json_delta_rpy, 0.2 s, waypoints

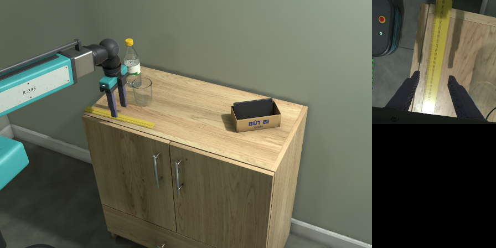R 617 -101 844, 0 0 -100, 100 4 0, 60. Camera -553 -1040 1943, 68 38 -63, 45 -89 -4

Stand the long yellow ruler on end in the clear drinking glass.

{"arm": {"position": {"x": -0.8, "y": 8.8, "z": -31.5}, "rotation": {"roll": -0.3, "pitch": 0.2, "yaw": 0.1}}}
